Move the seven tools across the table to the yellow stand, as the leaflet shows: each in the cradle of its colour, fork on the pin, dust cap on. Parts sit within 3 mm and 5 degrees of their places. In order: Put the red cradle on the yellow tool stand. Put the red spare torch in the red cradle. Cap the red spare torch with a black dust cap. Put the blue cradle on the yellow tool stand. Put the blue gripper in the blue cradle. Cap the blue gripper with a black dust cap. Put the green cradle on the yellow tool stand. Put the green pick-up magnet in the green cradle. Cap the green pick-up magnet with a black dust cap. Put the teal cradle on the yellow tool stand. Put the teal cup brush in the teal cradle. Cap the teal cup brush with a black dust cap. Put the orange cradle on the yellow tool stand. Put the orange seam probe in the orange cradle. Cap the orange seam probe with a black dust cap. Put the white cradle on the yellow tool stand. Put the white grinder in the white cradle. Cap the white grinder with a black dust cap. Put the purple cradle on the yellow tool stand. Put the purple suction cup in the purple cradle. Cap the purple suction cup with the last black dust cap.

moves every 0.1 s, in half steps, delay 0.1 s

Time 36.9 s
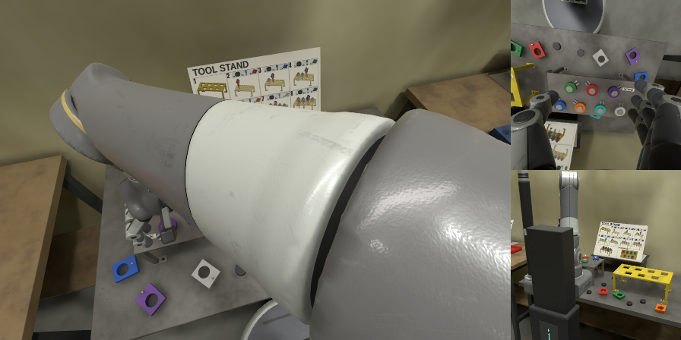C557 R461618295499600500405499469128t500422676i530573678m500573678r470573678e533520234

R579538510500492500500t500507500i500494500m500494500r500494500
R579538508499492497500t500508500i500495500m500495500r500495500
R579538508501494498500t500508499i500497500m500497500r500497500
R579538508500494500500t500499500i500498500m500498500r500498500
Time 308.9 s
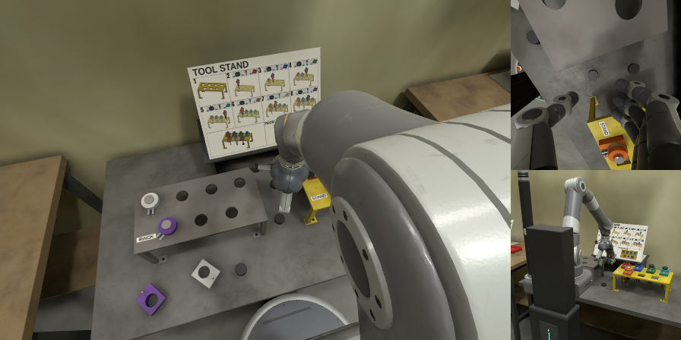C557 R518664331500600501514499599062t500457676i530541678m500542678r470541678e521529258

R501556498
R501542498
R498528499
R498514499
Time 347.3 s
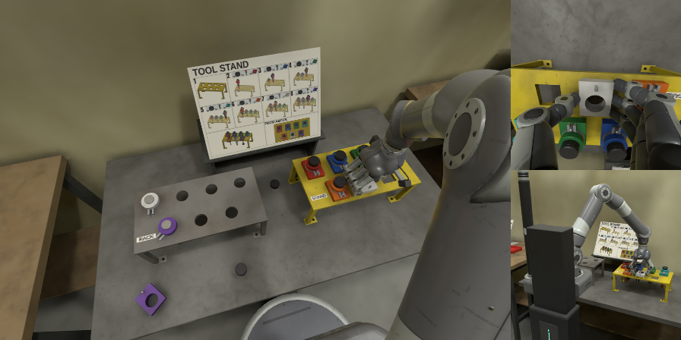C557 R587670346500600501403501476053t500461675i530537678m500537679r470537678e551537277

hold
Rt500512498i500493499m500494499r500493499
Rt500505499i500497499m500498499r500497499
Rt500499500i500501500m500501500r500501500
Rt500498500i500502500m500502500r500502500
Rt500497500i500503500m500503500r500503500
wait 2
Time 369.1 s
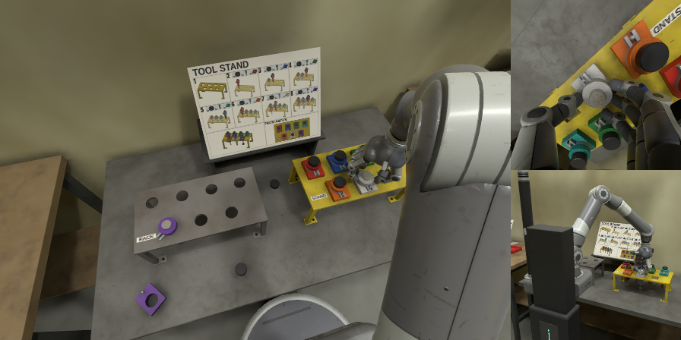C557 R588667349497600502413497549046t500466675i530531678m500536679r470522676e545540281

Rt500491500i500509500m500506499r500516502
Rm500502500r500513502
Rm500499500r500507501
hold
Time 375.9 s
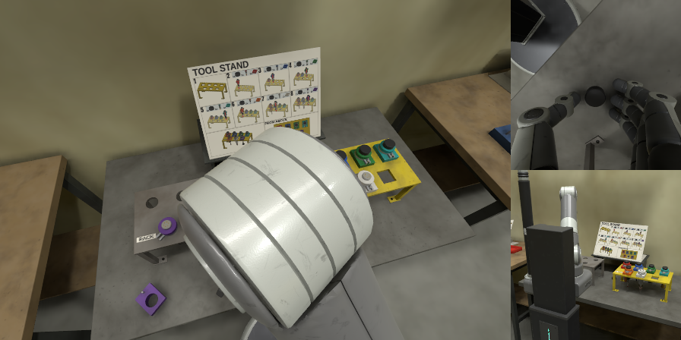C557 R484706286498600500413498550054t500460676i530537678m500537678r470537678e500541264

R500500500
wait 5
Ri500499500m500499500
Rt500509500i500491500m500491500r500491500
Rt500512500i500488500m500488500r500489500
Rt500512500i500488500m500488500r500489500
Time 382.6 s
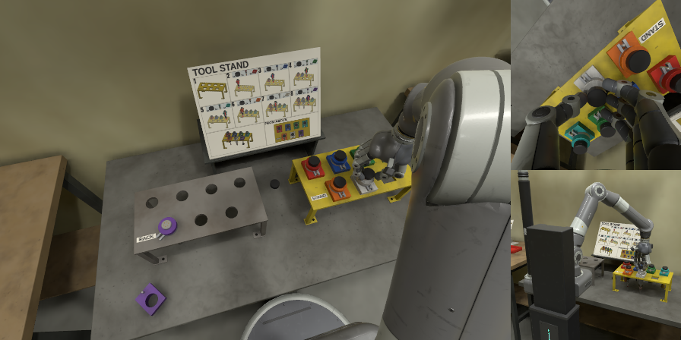C557 R587659347496600504413495549032t500473675i530519677m500528679r470521677e542536276

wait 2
R499500502
R499502502
R499504502
R500504500
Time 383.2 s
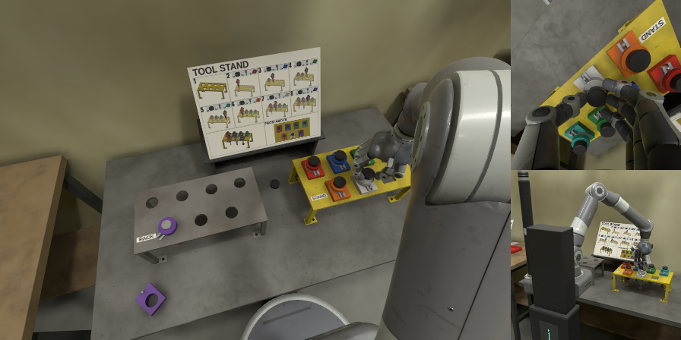C557 R587659348496600504413495549032t500473675i530519677m500528679r470521677e542536276

R500504500
R500506500
R500506500
R500506500
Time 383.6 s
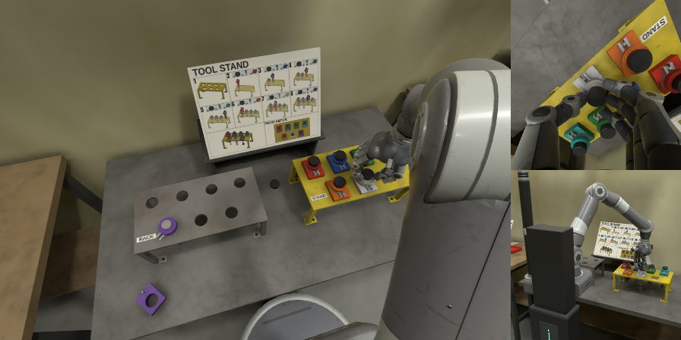C557 R587660348496600504413495549032t500473675i530519677m500528679r470521677e542537277

R498506499
R498508499
R498506499
R499506502
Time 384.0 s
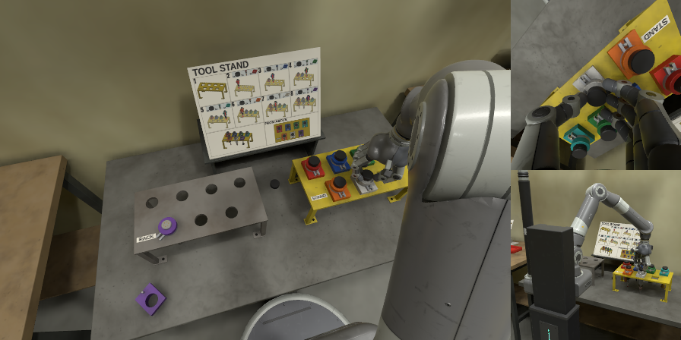C557 R587661348496600504413495549032t500473675i530519677m500528679r470521677e542537277

R499506502
R499506502
R500500500
hold
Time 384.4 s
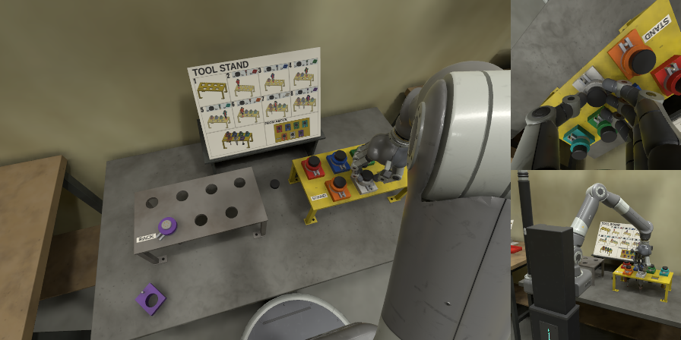C557 R587662348496600504413495549032t500473675i530519677m500528678r470521677e543538278

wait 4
R499502502t500504499m500492498
Rt500501500m500498500
Rt500499500i500501500m500501500r500501500
Rt500498500i500503500m500503500r500503500
Rt500497500i500504500m500504500r500504500
Rt500495500i500508500m500505500r500508500
Rt500491500i500512501m500505500r500511501
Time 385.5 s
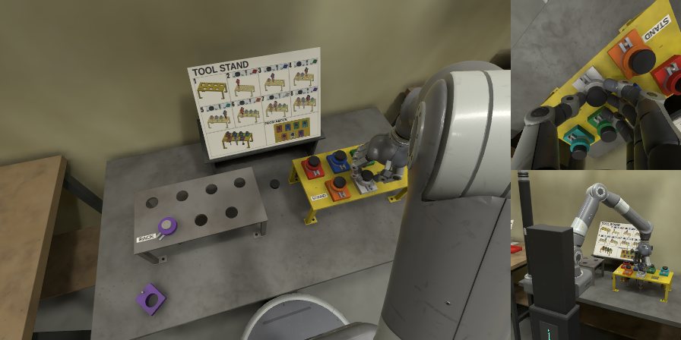C557 R587662348496600504413495549037t500470676i530522677m500530679r470523677e543538278

hold
Rt500496500i500507501m500501499
Rr500503500
Ri500502500
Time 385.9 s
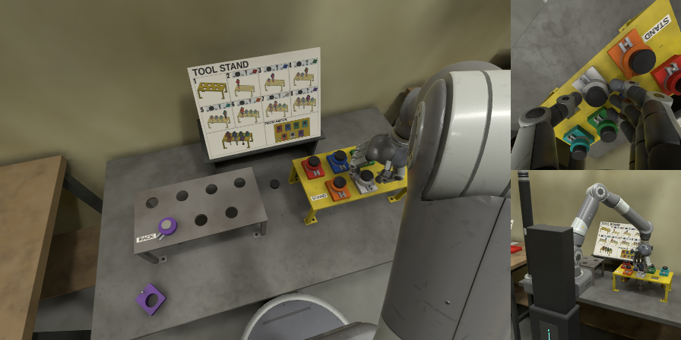C557 R587662348496600504413495549049t500463676i530533678m500535678r470533678e543538278

hold
Ri500501500
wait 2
R500492500t500494500i500507500m500507500r500507500
R502484501t500486500i500515500m500515500r500515500
R502474501t500486500
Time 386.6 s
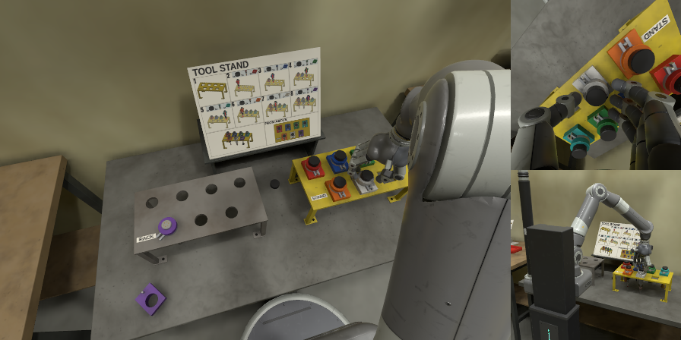C557 R587661348496600504413494549053t500461676i530537678m500537678r470537678e543537277

R498466499
R488460493
R473462482
R442478468500508500500
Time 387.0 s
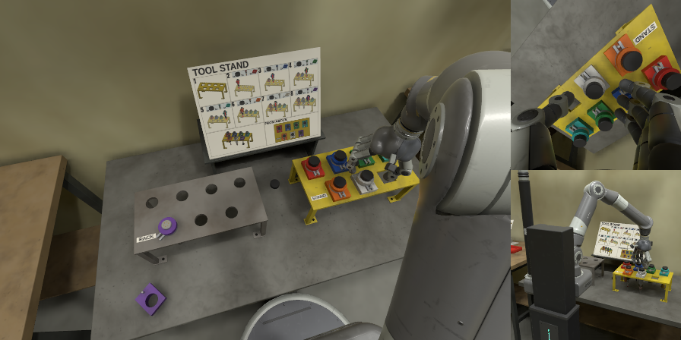C557 R585653347496600505413494549076t500449676i530549678m500549678r470549678e542534273

R414494456499516502500
R403498452499524502500
R405498453497528501500
R405498453497530501500
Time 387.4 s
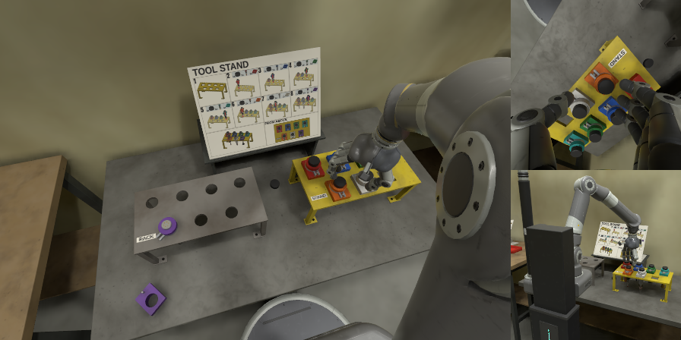C557 R567651337496600506421494561077t500449676i530549678m500549678r470549678e537527261

R402496454497530501500e478480440
R403496452497530501500
R401498453499530502500
R403498452499532502500
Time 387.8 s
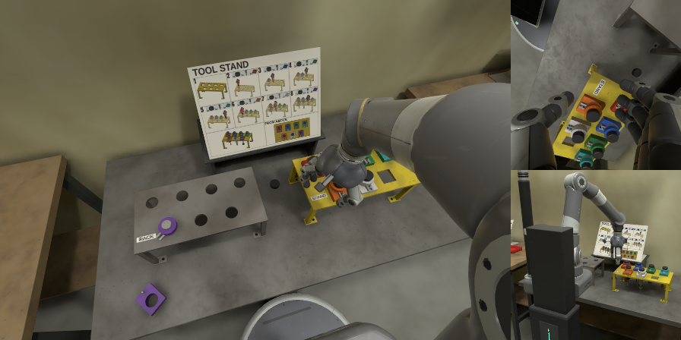C557 R545651327497600505438494578077t500449676i530549678m500549678r470549678e532523247

R403496452497532501500
R405500453497530501500
R405504453497530501500
R404504450497530501500
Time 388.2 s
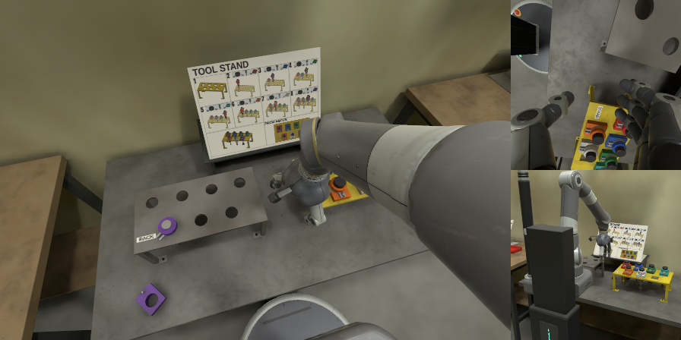C557 R523651316498600506458494591077t500449676i530549678m500549678r470549678e534520236

R402504449499530502500
R402504449498530504500
R403506452497530503500
R403508452497532501500
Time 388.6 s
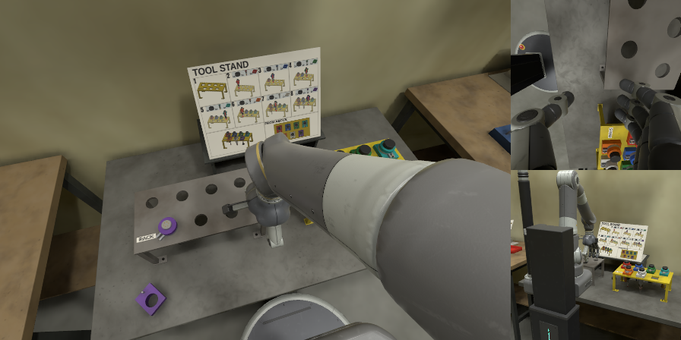C557 R501651305499600505481495598077t500449676i530549678m500549678r470549678e534519232

R403508452499532502500
R404508450499530502500
R404508450497530503500e455506494
R402510449497530503500
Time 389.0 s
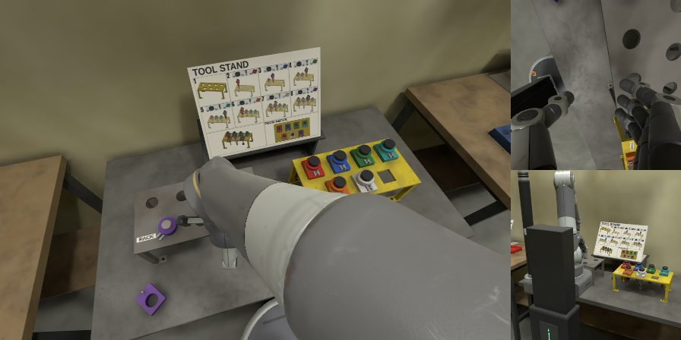C557 R479653293500600504505496600077t500449676i530549678m500549678r470549678e527520231

R402508449499530502500
R406508451499530502500
R405508453499530502500
R404510454497530501500
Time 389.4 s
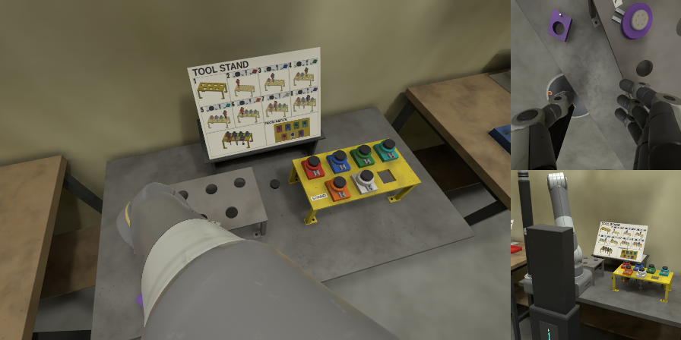C557 R460655284500600503526497597077t500449676i530549678m500549678r470549678e515523229

R403514452497530503500
R406520451498530504500
R410530450499528502500
R420550459499522502500
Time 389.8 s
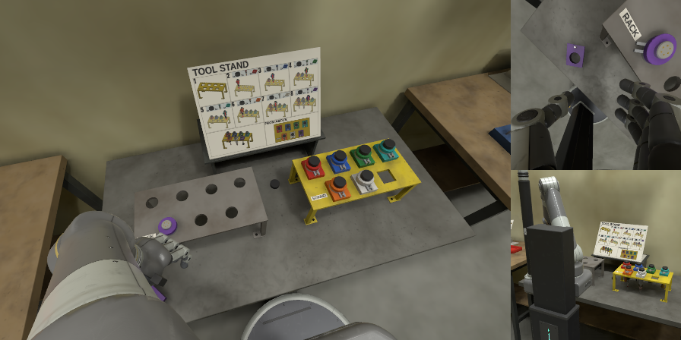C557 R439658273501600502548498588077t500449676i530549678m500549678r470549678e502528226

R430570470499516502500e424548489
R448584484499508502500
R462594492
R472590494
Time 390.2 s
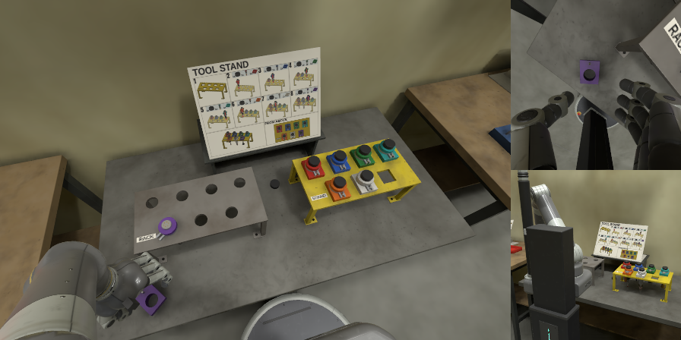C557 R422676265502600501559498581077t500449676i530549678m500549678r470549678e484539224

R476580494
R484560497
R490538502
R497518503
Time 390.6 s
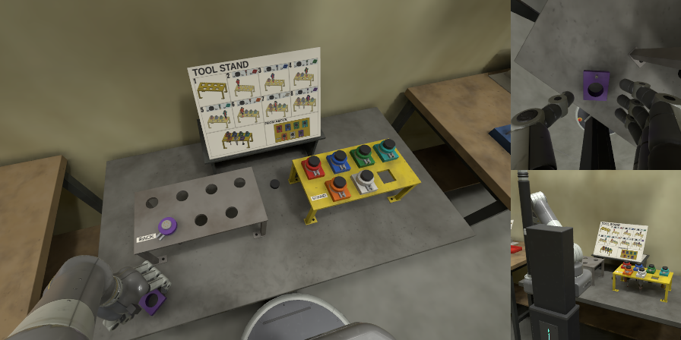C557 R417692264501600501559498581077t500449676i530549678m500549678r470549678e473549226

R500506500
R502500501499500502500
R502498501
hold
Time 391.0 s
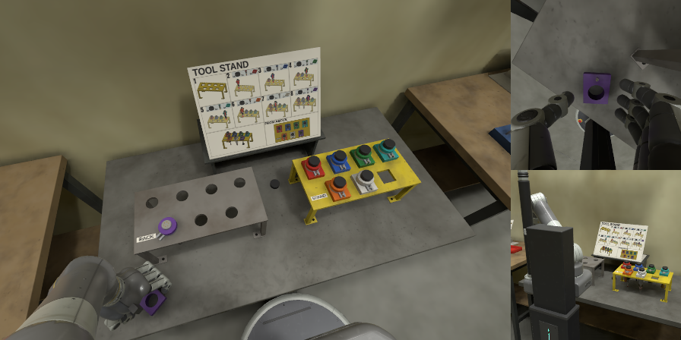C557 R416693264500600501559499581077t500449676i530549678m500549678r470549678e472551227

hold
hold
R502506501
R504512502
R504520502
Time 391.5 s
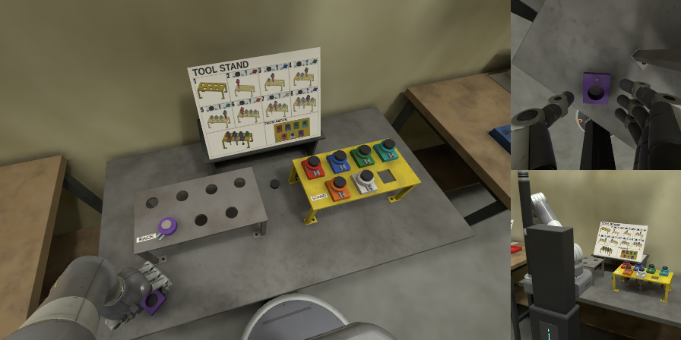C557 R417694264500600501559499581077t500449676i530549678m500549678r470549678e472551227

R502524501500502500500
R502526501
R502524501
R500520500
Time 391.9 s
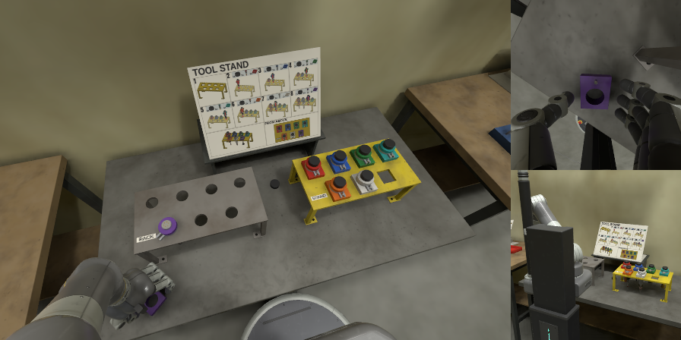C557 R417699264501600501560499580077t500449676i530549678m500549678r470549678e469554228

R500518500
R500516500
R499510502
hold
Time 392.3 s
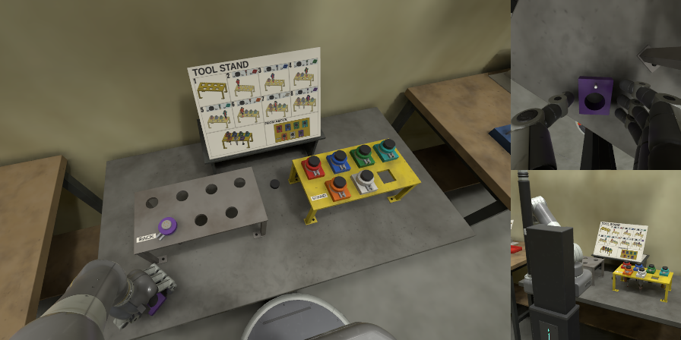C557 R417704264501600501560499580077t500449676i530549678m500549678r470549678e467556229

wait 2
Rt500509500i500492500m500492500r500492500
Rt500512500i500488500m500488500r500488500
Rt500512500i500488500m500488500r500488500
Rt500502500i500499500m500499500r500499500
